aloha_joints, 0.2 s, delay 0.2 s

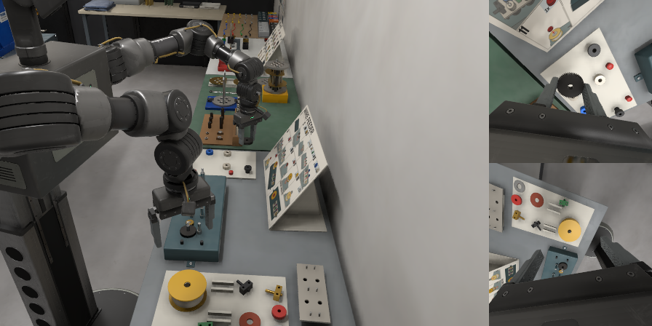R joints 121 22 -118 111 -65 21 -138, 491 -170 1122, 0 0 -100, -71 -71 0, 110. L joints 102 67 -121 93 -70 4 78, 457 545 966, 0 0 -100, -59 -80 0, 47. Torso joints 824. Camera 752 -735 1705, -19 82 -54, 97 25 4
[1.779, 1.174, -2.107, 1.616, -1.221, 0.062, 1.367, 0.42, 2.114, 0.381, -2.064, 1.942, -1.134, 0.370, -2.411, 1.00, 0.824]

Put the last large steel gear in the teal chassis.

[1.916, 1.145, -2.098, 1.840, -1.330, 0.079, 1.612, 0.38, 2.106, 0.382, -2.068, 1.941, -1.130, 0.361, -2.413, 1.00, 0.828]
